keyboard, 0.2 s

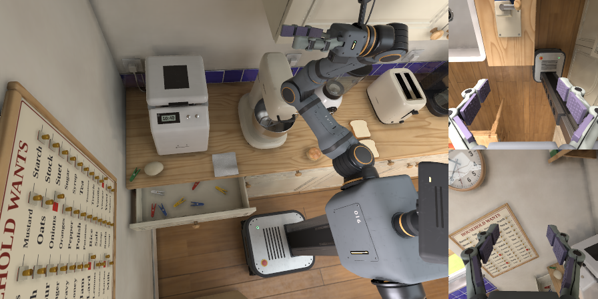R 188 369 425, -100 0 -4, -4 48 88, 80. L 264 816 -315, 0 100 0, -15 0 99, 106. Camera 2055, 11 91 39, 99 -12 0

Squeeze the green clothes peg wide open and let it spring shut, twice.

R> a42 f6 s4 l2 L> d1
